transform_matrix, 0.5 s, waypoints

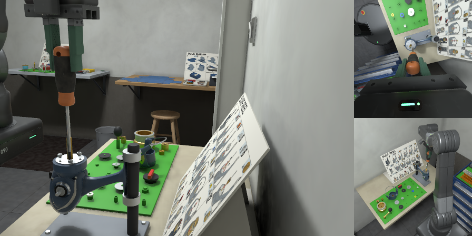R 485 -288 329, 1 4 -100, 98 -18 0, 31. Base. Camera 747 -768 373, -13 96 -25, 99 15 5
matrix: 0.175 0.985 0.008 0.485 0.984 -0.175 0.039 -0.288 0.040 0.001 -0.999 0.329; gripper: 0.031
base: 0.000 0.000 0.000

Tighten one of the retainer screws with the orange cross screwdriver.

matrix: 0.948 0.315 0.037 0.487 0.315 -0.949 0.012 -0.289 0.039 0.001 -0.999 0.324; gripper: 0.001
